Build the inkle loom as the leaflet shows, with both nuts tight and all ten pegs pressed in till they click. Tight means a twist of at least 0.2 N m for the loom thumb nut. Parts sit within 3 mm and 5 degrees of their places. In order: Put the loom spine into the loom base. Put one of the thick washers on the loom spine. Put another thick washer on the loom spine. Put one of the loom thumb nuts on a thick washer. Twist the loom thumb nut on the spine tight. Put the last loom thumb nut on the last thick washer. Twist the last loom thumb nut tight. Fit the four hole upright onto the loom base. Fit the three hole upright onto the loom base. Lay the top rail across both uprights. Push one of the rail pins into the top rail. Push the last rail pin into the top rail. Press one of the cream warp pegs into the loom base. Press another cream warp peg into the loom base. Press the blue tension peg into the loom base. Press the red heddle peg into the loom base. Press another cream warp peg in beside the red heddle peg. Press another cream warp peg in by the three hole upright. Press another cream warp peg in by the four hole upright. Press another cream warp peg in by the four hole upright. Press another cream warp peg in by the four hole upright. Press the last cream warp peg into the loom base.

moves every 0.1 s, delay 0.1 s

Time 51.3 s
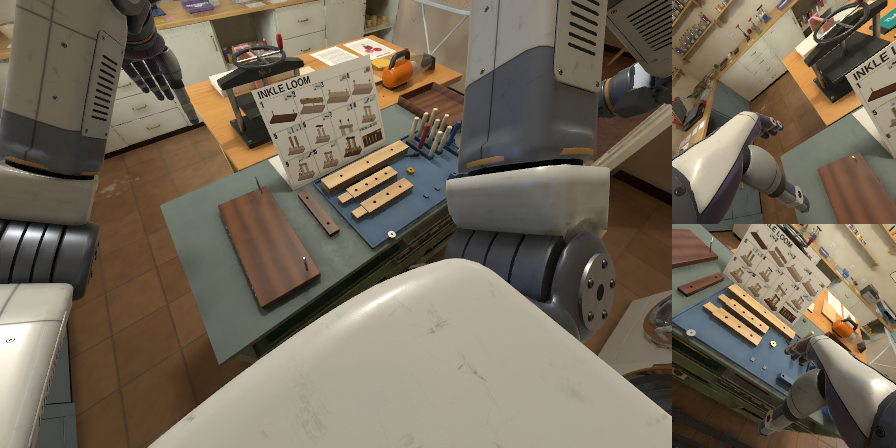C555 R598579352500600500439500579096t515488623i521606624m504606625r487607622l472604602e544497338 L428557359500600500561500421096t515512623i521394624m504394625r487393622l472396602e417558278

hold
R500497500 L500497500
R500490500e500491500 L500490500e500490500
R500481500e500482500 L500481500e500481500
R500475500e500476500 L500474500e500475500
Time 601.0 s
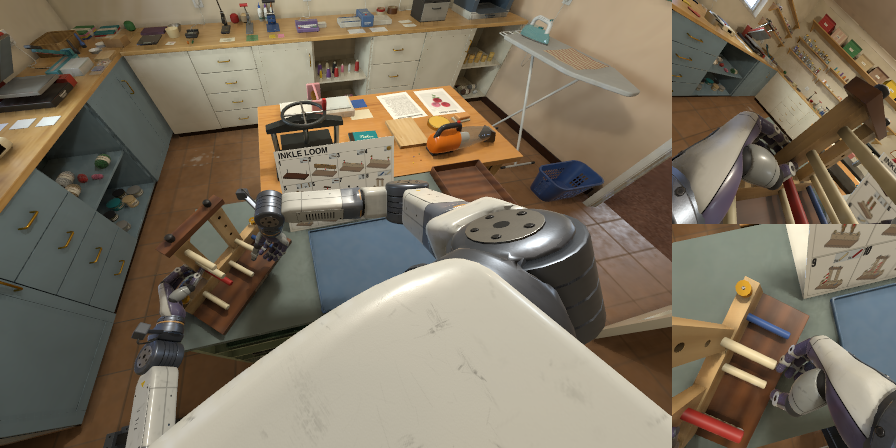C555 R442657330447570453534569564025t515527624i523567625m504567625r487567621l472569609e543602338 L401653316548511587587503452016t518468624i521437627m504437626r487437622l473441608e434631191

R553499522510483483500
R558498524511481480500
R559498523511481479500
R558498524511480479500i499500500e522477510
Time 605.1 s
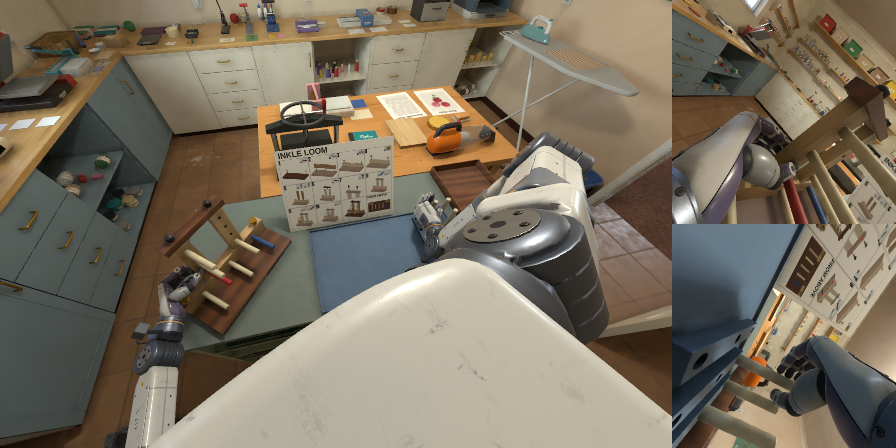C555 R591663384566520572426500568020t515529624i521564625m504564625r487565622l472567609e597572334 L401653316548511587588502452016t518468624i521437627m504437626r487438622l473441608e433631191

Rt500504500i500495500m500495500r500495500l500494500
Rt500504499m500499499r500495500l500492500
Rt501515495i500491497m500495498
Rt503525489i499486494m500493496
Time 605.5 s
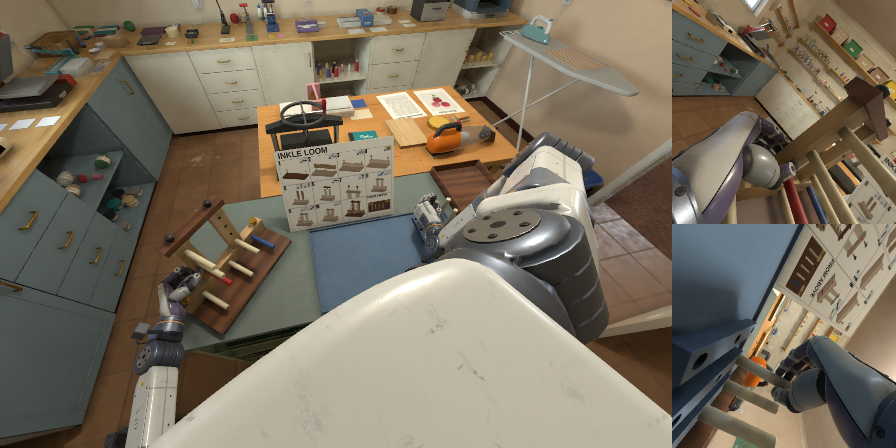C555 R591663384566520572426500568012t515532624i521560626m504559625r487557622l472559609e597572333 L401653316548511587588502452016t518468624i521437627m504437626r487438622l473441608e433631191

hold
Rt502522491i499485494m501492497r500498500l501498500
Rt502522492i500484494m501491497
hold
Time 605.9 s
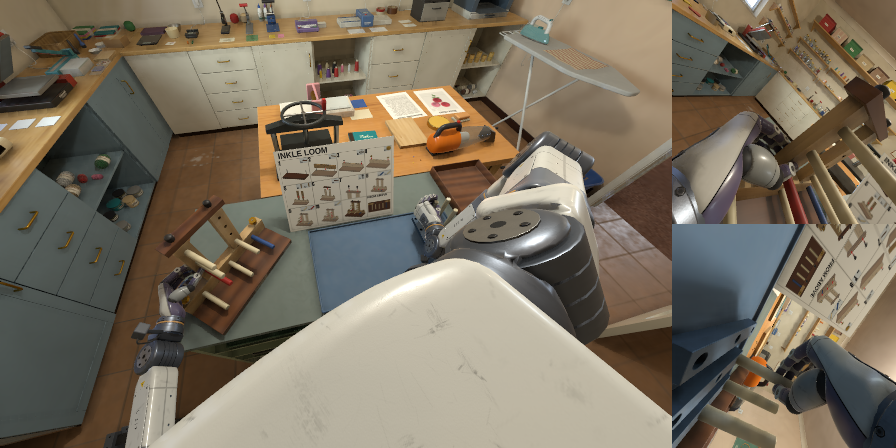C555 R591663384566520572426500568009t516535623i521560625m504559625r487555622l472556609e597572333 L401653316548511587588502452016t518468624i521437627m504437626r487438622l473441608e433631191

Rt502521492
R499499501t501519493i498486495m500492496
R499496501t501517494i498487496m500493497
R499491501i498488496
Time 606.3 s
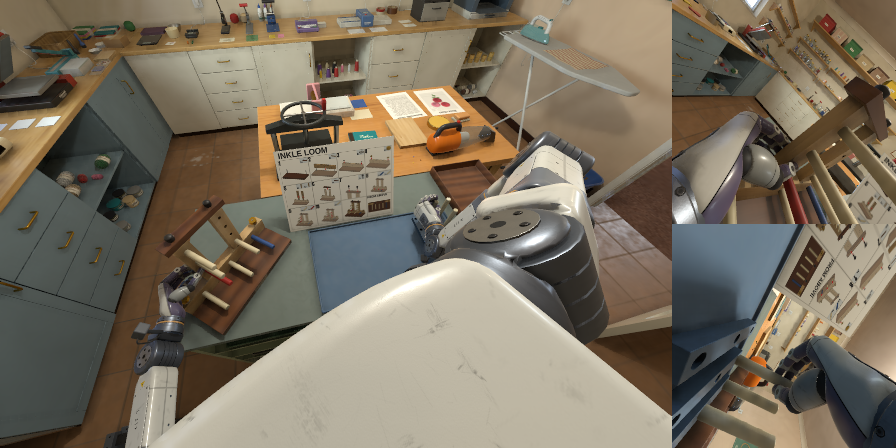C555 R591663384566520572426500568010t516535623i521560625m504559625r487554622l473555609e597572333 L401653316548511587588502452016t518468624i521437627m504437626r487438622l473441608e433631191

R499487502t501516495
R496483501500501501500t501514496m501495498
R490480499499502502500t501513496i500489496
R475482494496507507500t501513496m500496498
